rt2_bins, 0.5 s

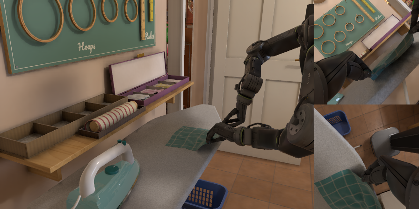R 381 -14 933, 72 44 -53, -47 -25 -85, 0, tips 11 35 105, 18 39 104, 4 42 105, -11 38 102, -23 40 92. L 373 178 934, 65 -13 -75, -73 16 -66, 0, tips 10 -35 105, 14 -46 106, 2 -38 105, -10 -39 102, -24 -40 92. Base. Camera 90 1080 1366, 47 -83 -30, -87 -50 0

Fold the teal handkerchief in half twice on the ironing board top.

0 135 128 154 139 138 108 255 128 128 128 128 128 128 128 128 128 128 128 128 128 128 128 146 126 157 135 136 113 255 128 128 128 128 128 128 128 128 128 128 128 128 128 128 128 128 128 128
